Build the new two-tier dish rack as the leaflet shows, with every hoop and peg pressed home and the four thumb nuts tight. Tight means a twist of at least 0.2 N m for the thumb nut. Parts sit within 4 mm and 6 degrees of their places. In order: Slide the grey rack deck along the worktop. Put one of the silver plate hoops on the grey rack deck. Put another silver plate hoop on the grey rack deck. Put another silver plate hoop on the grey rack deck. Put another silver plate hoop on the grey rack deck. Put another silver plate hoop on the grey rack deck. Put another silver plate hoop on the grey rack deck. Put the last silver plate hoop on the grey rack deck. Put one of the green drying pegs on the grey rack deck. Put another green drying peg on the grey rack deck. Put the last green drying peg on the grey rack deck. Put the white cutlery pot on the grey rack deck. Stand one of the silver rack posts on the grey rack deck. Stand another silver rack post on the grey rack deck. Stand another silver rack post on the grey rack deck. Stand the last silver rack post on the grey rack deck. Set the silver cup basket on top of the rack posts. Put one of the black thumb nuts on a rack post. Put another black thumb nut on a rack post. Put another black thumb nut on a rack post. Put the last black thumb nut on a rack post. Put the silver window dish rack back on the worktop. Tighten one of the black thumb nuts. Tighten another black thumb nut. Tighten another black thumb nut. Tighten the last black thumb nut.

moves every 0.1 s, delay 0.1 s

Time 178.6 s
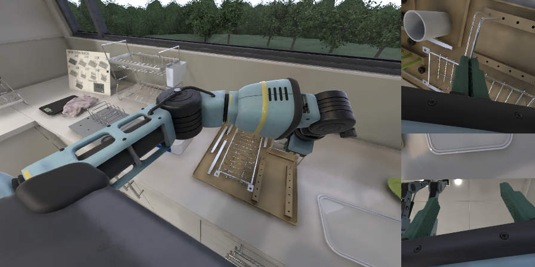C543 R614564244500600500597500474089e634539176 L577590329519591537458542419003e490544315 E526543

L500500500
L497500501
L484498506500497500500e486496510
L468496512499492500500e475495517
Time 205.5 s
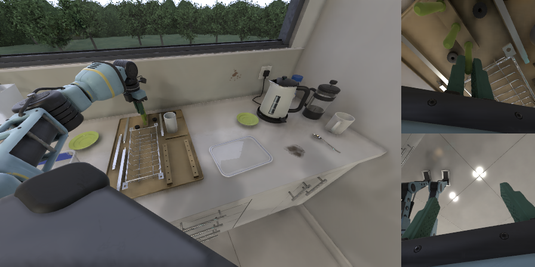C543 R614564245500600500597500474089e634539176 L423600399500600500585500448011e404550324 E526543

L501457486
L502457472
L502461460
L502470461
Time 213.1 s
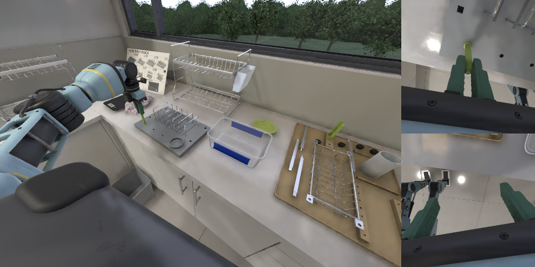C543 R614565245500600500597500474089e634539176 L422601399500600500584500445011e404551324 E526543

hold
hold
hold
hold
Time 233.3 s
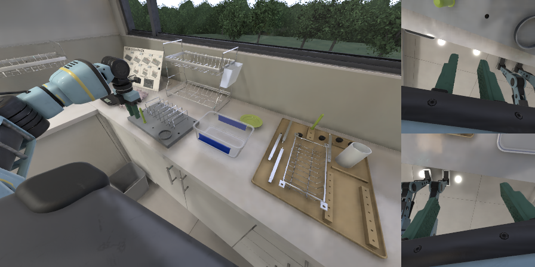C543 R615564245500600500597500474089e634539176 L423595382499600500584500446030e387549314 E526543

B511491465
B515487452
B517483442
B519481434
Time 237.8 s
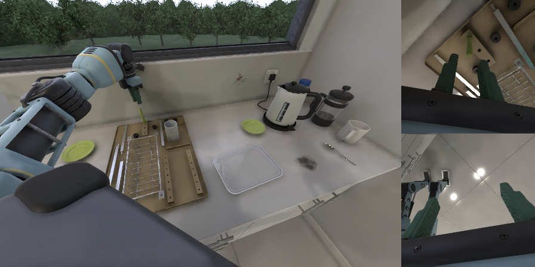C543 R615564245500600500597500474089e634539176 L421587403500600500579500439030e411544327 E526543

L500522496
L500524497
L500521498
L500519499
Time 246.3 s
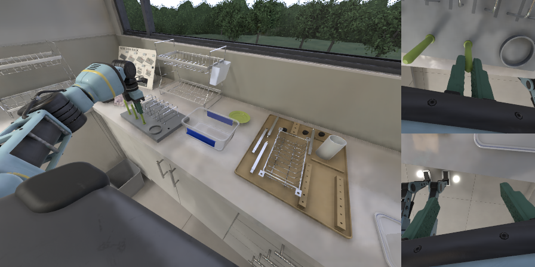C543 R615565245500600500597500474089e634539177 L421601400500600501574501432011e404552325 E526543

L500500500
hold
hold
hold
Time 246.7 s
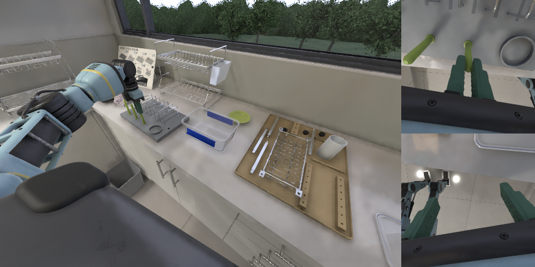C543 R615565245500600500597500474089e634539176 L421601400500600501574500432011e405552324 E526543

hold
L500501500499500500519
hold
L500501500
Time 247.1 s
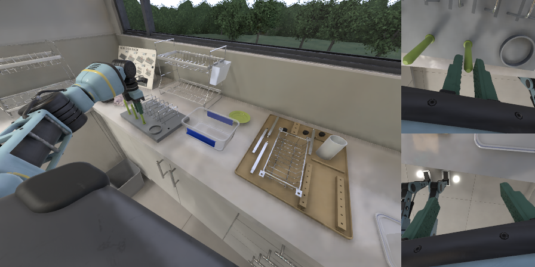C543 R615565245500600500597500474089e634539176 L421601400500600500574500432025e405552324 E526543

hold
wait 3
L500489500
L500478500
L500473500
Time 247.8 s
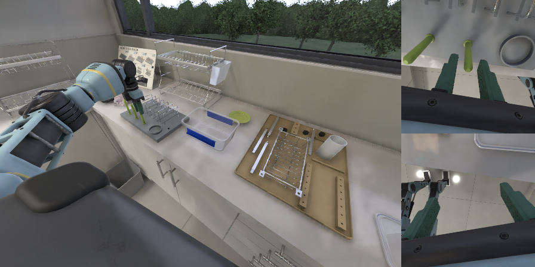C543 R615565245500600500597500474089e634539176 L421600400500600500574500432030e405551325 E526543

L500476500e501486500
L500485500
hold
L500500500
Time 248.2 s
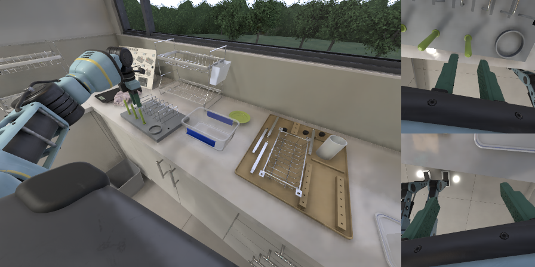C543 R615565245500600500597500474089e634539176 L421590400500600500574500432030e406546325 E526543

hold
B500500499
B501497493
B501490480
B501483464
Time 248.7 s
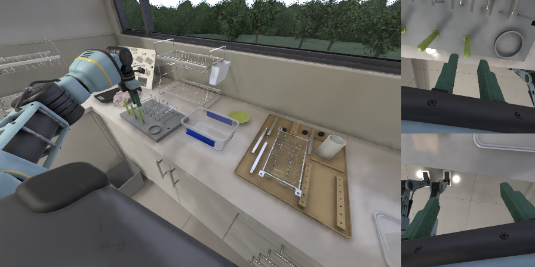C543 R615564245500600500597500474089e634539176 L421590400500600500574500432030e406546325 E526543

B501477451
B501473441
B501470434
B501468430
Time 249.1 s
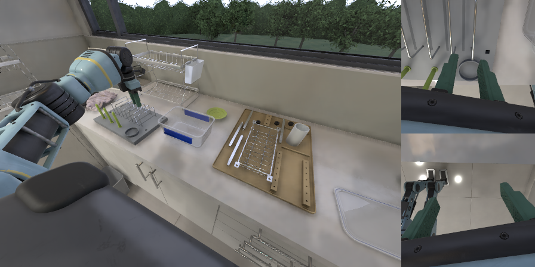C543 R615565245500600500597500474089e634539176 L421590400500600500573500432030e406546325 E526543

B501468432
B501471436
B501475444
B501480455
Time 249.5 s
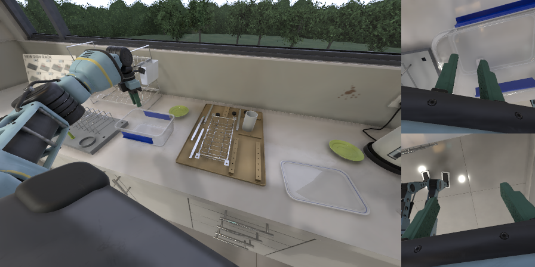C543 R614565245500600500597500474089e633539176 L420590400500600500574500432030e405546325 E526543

B501486469
B500493485
B501496492
B504494485
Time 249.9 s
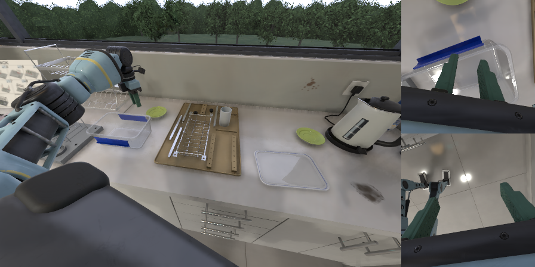C543 R614565245499600500597501474089e633539176 L420589400499600500574500432030e405546325 E526543

B508488469
B511481453
B514475442
B515472435
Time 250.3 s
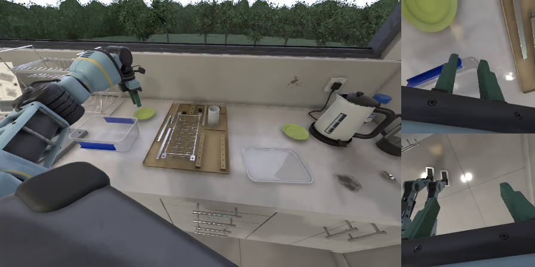C543 R615564245500600500597500474089e634539176 L421590400500600500573500432030e407546325 E527543

B515471432
B515471432
B514473436
B513477444
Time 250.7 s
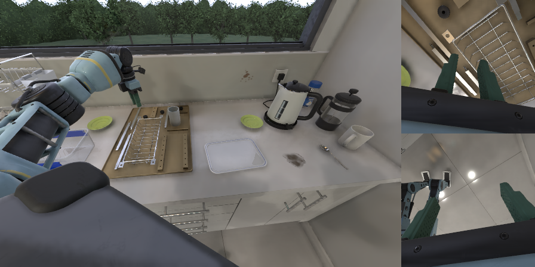C543 R615565245500600500597500474089e634539176 L421590400500600500574500432030e406546325 E526543

B510482456
B507488470
B503495486
hold
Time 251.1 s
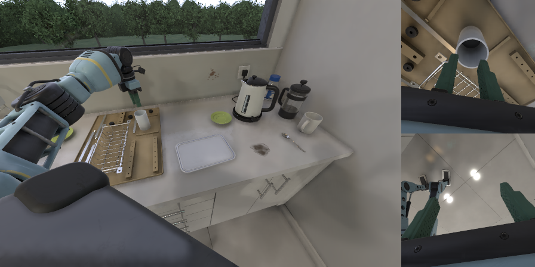C543 R614565245499600500597501474089e633539176 L420590400499600500574500432030e405546325 E526543

hold
hold
hold
hold
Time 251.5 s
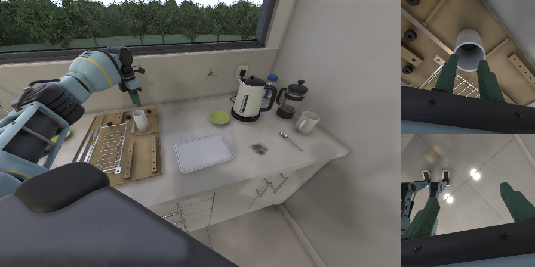C543 R615564245500600500597500474089e634539176 L421590400500600500574500432030e406546325 E526543

hold
hold
hold
hold
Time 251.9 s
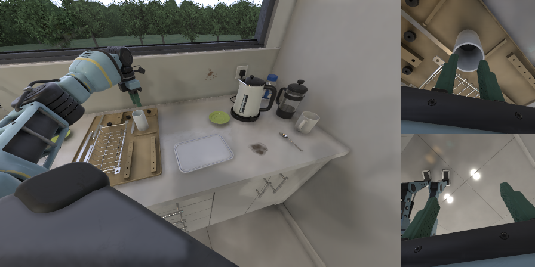C543 R615565245500600500597500474089e634539176 L421590400500600500574500432030e406546325 E526543

L499500491500502500540
L498500484500503500540
L497500488500502500540
L499500496500501500533
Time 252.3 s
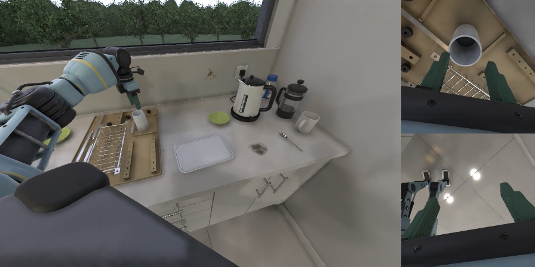C543 R615565245500600500597500474089e634539176 L420590396500600500572500430060e401547323 E526543

hold
hold
hold
hold
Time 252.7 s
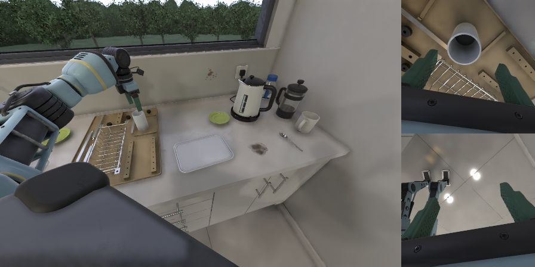C543 R615565245500600500597500474089e634539176 L420590395500600500571500430085e399547322 E526543

hold
L499509502
L498518504
L498522504
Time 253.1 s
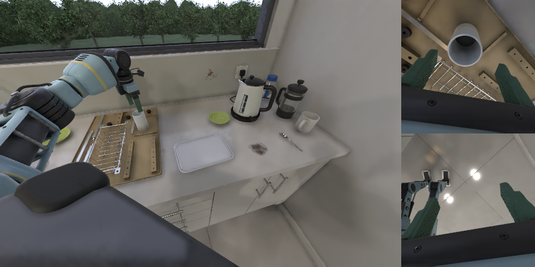C543 R615565245500600500597500474089e634539176 L419592396500600500571500430085e400548322 E526543

L499522503
L499519501
L500517501
L500516501
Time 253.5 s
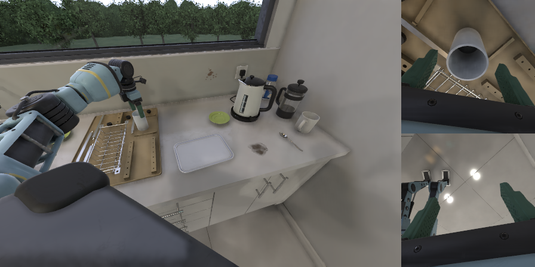C543 R615565245500600500597500474089e634539176 L419601397500600500571500430085e401552322 E526543

L500515500
L500508500
L500502500
hold
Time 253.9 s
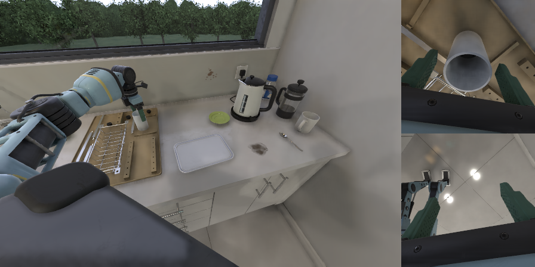C543 R615565245500600500597500474089e634539176 L419606397500600500571500430085e401554322 E526543

L500500500500500499460
L500500500500500499460
L500500500500500500460
L500500500500500500460
L500500500500500500490
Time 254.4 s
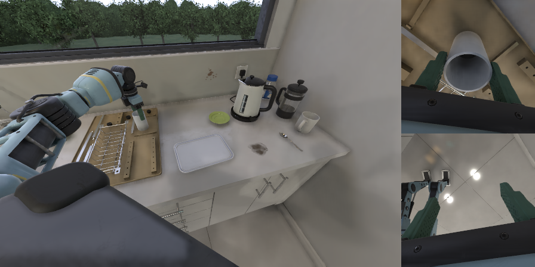C543 R615565245500600500597500474089e634539176 L419606397500600500571500430060e401554322 E526543

L500500500500500500490
L500500500500500500490
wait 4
L500490499
L501479499
L501469500
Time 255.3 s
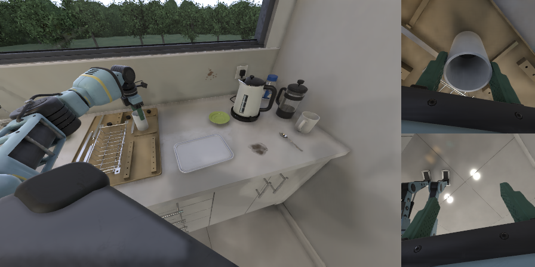C543 R615565245500600500597500474089e634539176 L419605397500600500571500430059e400553322 E526543

L501464500
L500459501e504481502
L499457501
L499462500
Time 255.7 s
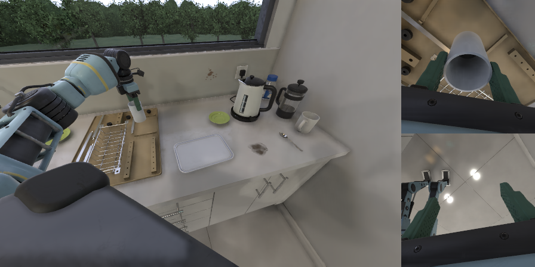C543 R615565245500600500597500474089e634539176 L419589397501600500571500430059e401547323 E526543

L500472500
L500485500
hold
hold
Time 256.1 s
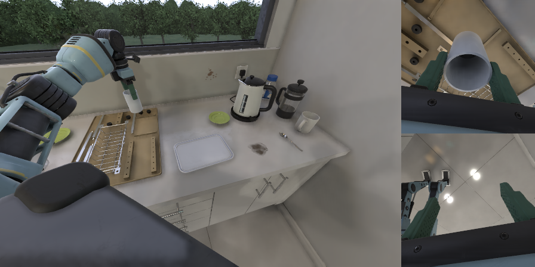C543 R615565245500600500597500474089e634539176 L419576397501600500571499430059e404541324 E526543

hold
B500501505
B499504515
B498506525
B497508535
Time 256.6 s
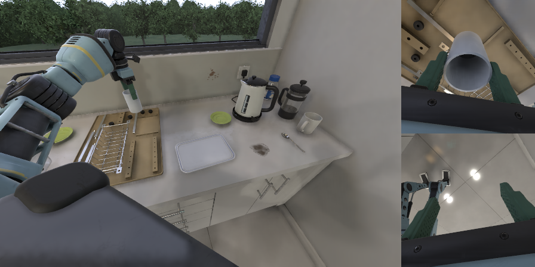C543 R614565245500600500597500474089e633539176 L419576397500600500571500430059e403541324 E526543

B497511544
B496513552
B495514559
B495515565
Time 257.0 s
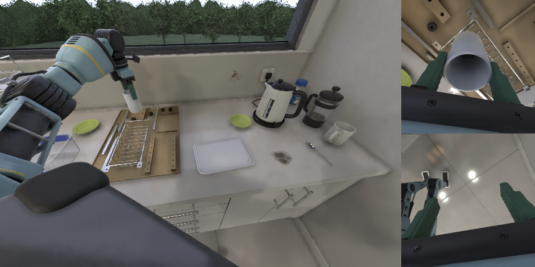C543 R615565245500600500597500474089e634539176 L419576397500600500571500430059e403541324 E526543

B494517571
B494518574
B494518577
B493518578
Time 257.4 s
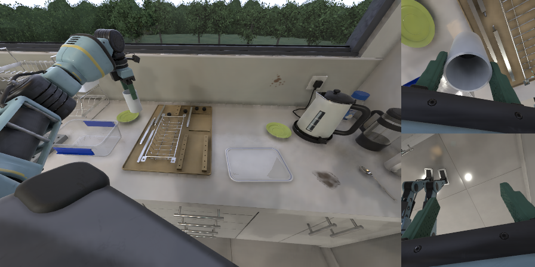C543 R615565245500600500597500474089e634539176 L419577397501600500571500430059e404541324 E526543

B493518577
B494518575
B494517573
B494516569
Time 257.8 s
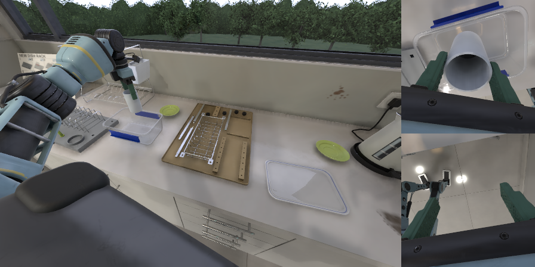C543 R615564245500600500597500474089e634539176 L419577397501600500571500430059e404542324 E526543

B495515563
B496513556
L501500500500500501500 B496511548
B497509539
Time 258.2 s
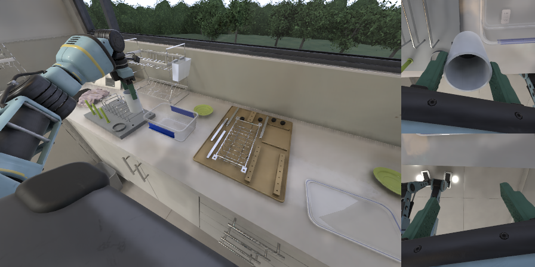C543 R615564245500600500597500474089e634539176 L419577397501600500571499430059e404542324 E526543

L501499499 B498507530
B499505521
B499503510
hold
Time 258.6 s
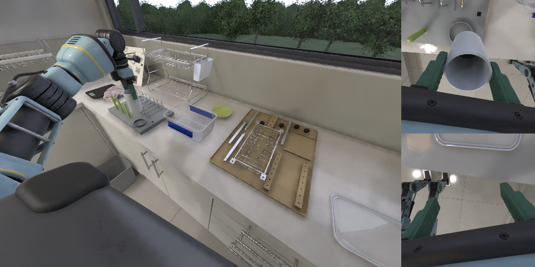C543 R615564245500600500597500474089e634539176 L419577397500600500571500430059e404542324 E526543

hold
hold
hold
hold
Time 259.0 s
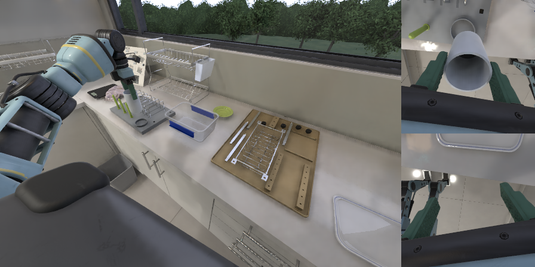C543 R615565245500600500597500474089e634539176 L419576397500600500571500430059e404542324 E526543

hold
L497506506500504500500
L495514511500507500500
L497525510500506500500
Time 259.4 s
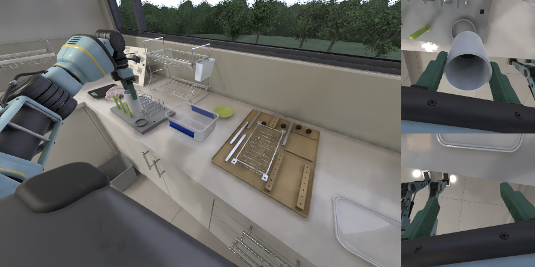C543 R615565245500600500597500474089e634539176 L419578398500600500569500428059e405542325 E526543

L499533506501503500500
L499532502
L499525500
L500513500
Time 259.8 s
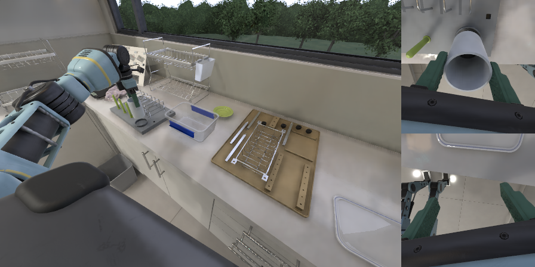C543 R615564245500600500597500474089e634539176 L418592401500600500565500424059e406548325 E526543

L500504500
hold
hold
L499505498
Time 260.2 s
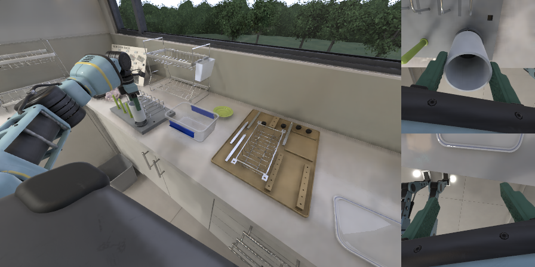C543 R615565245500600500597500474089e634539176 L418594401500600501565500424059e406548325 E526543

L499510496499500499500
L499511497
L500510500
L500510500
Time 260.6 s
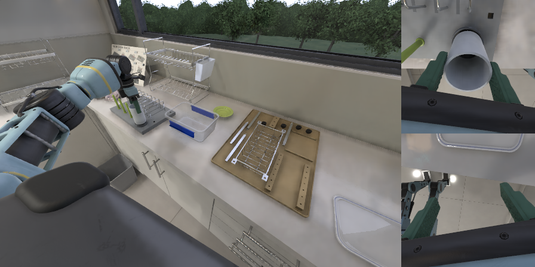C543 R615564245500600500597500474089e634539176 L417598400501600500565499424059e404550324 E526543

L500510500
hold
L500501500
hold
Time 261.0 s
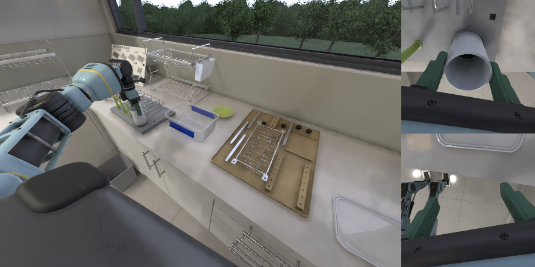C543 R615564245500600500597500474089e634539176 L417601400501600500565499424059e404552324 E526543

hold
hold
L500500500500500500526
hold
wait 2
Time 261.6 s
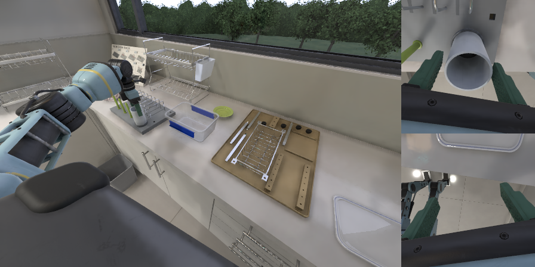C543 R615565245500600500597500474089e634539176 L417601400501600500565499424078e404552324 E526543

hold
hold
hold
hold
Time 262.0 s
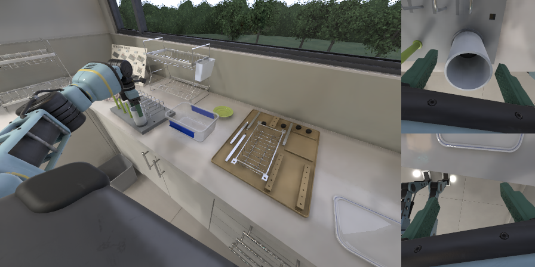C543 R615565245500600500597500474089e634539176 L417601400501600500565499424085e404552324 E526543

hold
L501500500
hold
hold
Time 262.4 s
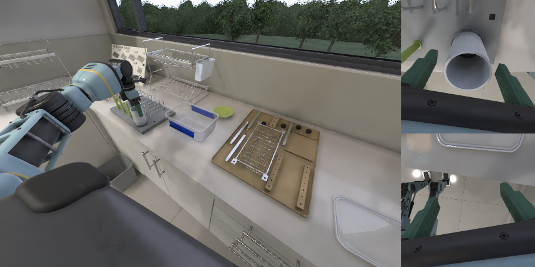C543 R615565245500600500597500474089e634539176 L417601400501600500565499424085e404552324 E526543

hold
hold
hold
hold
hold
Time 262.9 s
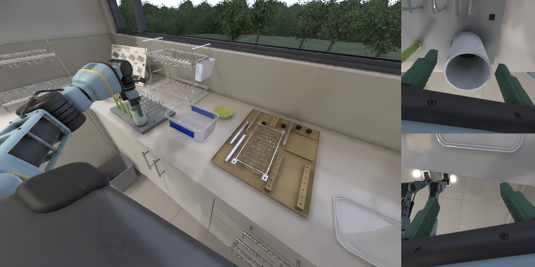C543 R615565245500600500597500474089e634539176 L417601400501600500565499424085e404552324 E526543

hold
hold
L499489500
L499477499
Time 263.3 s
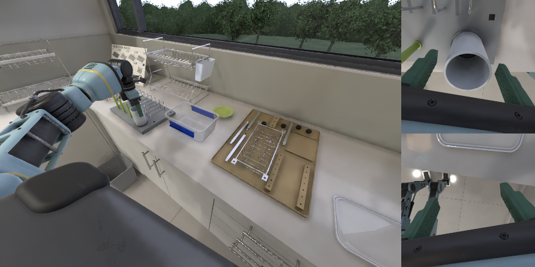C543 R615565245500600500597500474089e634539176 L417601400501600500565499424085e404552324 E526543

L500473491
L501476483
L501484478e474494485
L502493477e475498484
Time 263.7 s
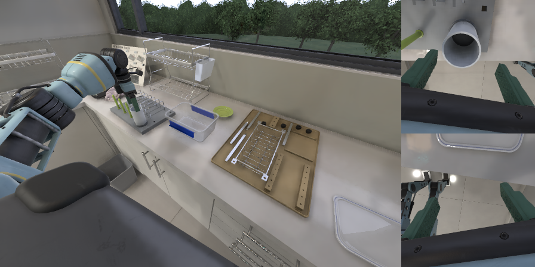C543 R615565245500600500597500474089e634539176 L418590395501600500565500424085e400549322 E526543

L502499485
hold
hold
hold
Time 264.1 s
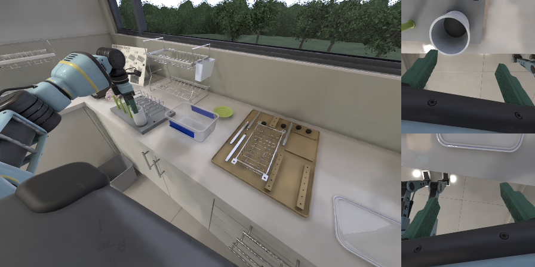C543 R615565245500600500597500474089e634539176 L418589390501600500565499424085e393548318 E526543

B500500499
B503499493
B508498481
B513498468
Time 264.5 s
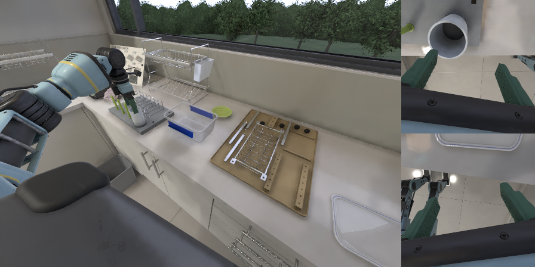C543 R615564245500600500597500474089e634539177 L418589390501600500565499424085e393548318 E527543

B518497456
B522495446
B525494437
B528494431
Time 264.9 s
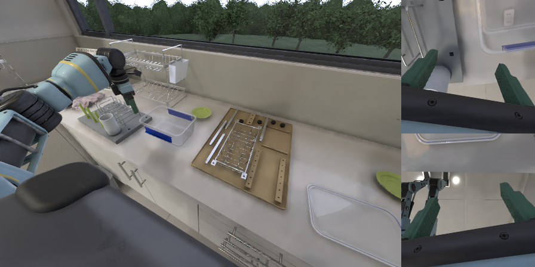C543 R615564245500600500597500474089e634539178 L418589390501600500565499424085e390548315 E527543

B529494428
B529493427
B529493428
B527494432
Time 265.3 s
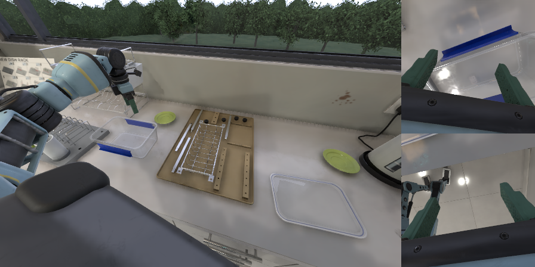C543 R615564245500600500597500474089e634539178 L418589390501600500565499424085e390548314 E526543

B525495438
B522496446
B517496457
B512497469
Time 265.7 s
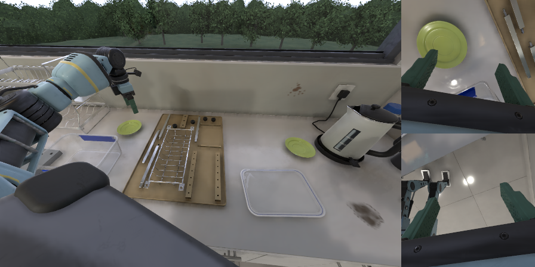C543 R615565245500600500597500474089e634539177 L418589390501600499565499424085e391548315 E526543

B507499482
hold
hold
hold
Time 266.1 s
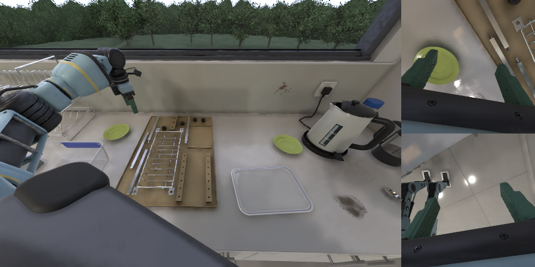C543 R615565245500600500597500474089e634539176 L418589390501600500565499424085e393548318 E526543

hold
hold
hold
hold
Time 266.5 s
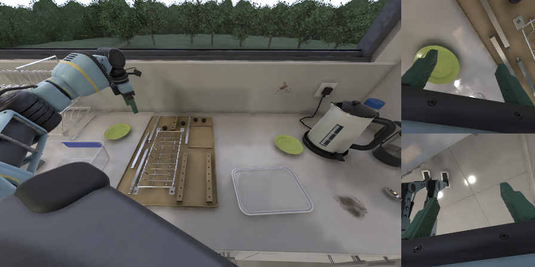C543 R615565245500600500597500474089e634539176 L418589390501600500565499424085e393548318 E526543

L505502500500506500460
L512504500500512500460
L519506501500518500460
L523508502500523500460
